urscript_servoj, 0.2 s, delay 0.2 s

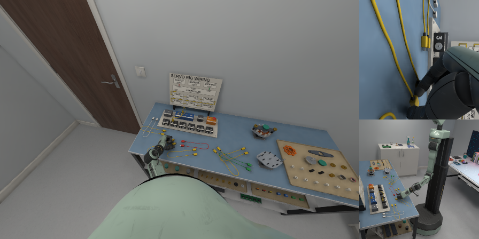R joints -19 -4 100 -50 -62 3, 567 -14 17, 16 -72 -68, 98 19 4, 9, tips 19 36 149, 21 76 150, 8 53 89, -14 48 80. Torso joints 698. Base. Head -8 50. Camera 106 -10 854, 64 -9 -76, -13 -99 0
servoj([-0.3340, -0.0755, 1.7510, -0.8678, -1.0783, 0.0530])
rq_move(234)
set_thumb([0.019, 0.036, 0.149])
set_index([0.021, 0.076, 0.150])
set_middle([0.008, 0.053, 0.089])
set_ring([-0.014, 0.048, 0.080])
set_torso([0.698])
set_base([0.000, 0.000, 0.0000])
set_head([-0.1328, 0.8685])

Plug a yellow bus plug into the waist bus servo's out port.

servoj([-0.3309, -0.0765, 1.7503, -0.8688, -1.0727, 0.0527])
rq_move(249)
set_thumb([0.019, 0.041, 0.149])
set_index([0.021, 0.071, 0.150])
set_ring([-0.014, 0.049, 0.079])
set_base([0.000, 0.000, -0.0001])
set_head([-0.1307, 0.8692])
